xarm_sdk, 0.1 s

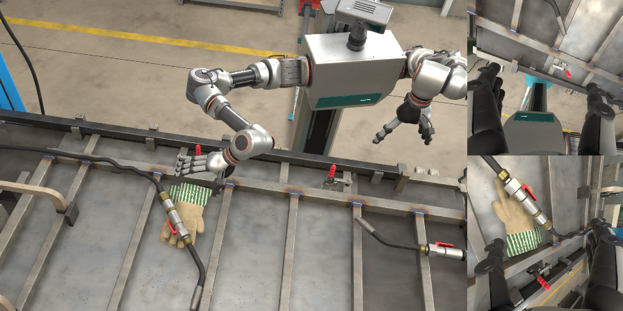R 520 -642 206, -4 -65 -76, -25 -73 63, 126, tips 0 -75 145, 23 74 147, 0 74 146, -23 74 147. L 563 -39 386, 0 0 -100, 0 -100 0, 126, tips 0 76 145, 23 -74 147, 0 -74 147, -23 -74 147. Base. Camera 1381 -700 1385, -62 12 -77, 15 99 4
right.set_servo_cartesian([520.1, -642.4, 205.6, 140.2, -7.7, -12.8])
right.set_gripper_position(850)
right.move_thumb(0.0, -75.3, 145.0)
right.move_index(23.0, 74.3, 146.8)
right.move_middle(0.0, 74.3, 146.4)
right.move_ring(-23.0, 73.5, 146.7)
left.set_servo_cartesian([563.0, -38.6, 385.6, 180.0, 0.0, 0.0])
left.set_gripper_position(850)
left.move_thumb(0.0, 75.7, 144.9)
left.move_index(23.0, -74.1, 146.5)
left.move_middle(0.0, -74.1, 146.5)
left.move_ring(-23.0, -74.1, 146.5)
base.move(0.0, 0.0, 0.0)

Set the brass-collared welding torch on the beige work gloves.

right.set_servo_cartesian([519.2, -648.3, 199.0, 140.6, -6.9, -11.6])
right.set_gripper_position(836)
right.move_thumb(0.0, -70.8, 146.0)
right.move_index(23.0, 70.7, 147.3)
right.move_middle(0.0, 70.3, 146.9)
right.move_ring(-23.0, 70.6, 147.2)
left.set_servo_cartesian([563.0, -38.8, 385.6, 180.0, 0.0, 0.0])
